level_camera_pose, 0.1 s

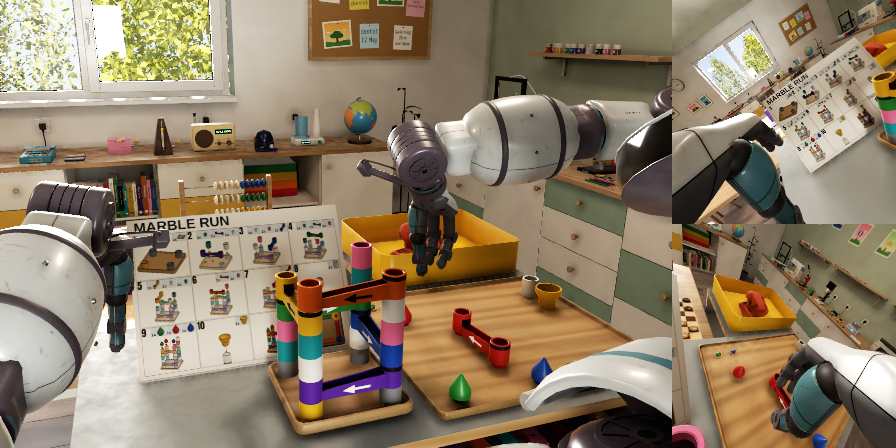R 177 400 1075, -2 100 0, 58 1 81, 34, tips 21 30 153, 34 85 154, 9 85 155. L -327 399 853, -5 98 20, 24 21 -95, 119, tips 22 14 152, 30 -130 154, 6 -130 154. Camera 604, 0 29 96, 100 -1 0
R544600519498600500558501581034t500500500i500500500m500500500 L418600463495598520524521405119t500500500i500500500m500500500

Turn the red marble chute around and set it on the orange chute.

R553608521499600500575501566034
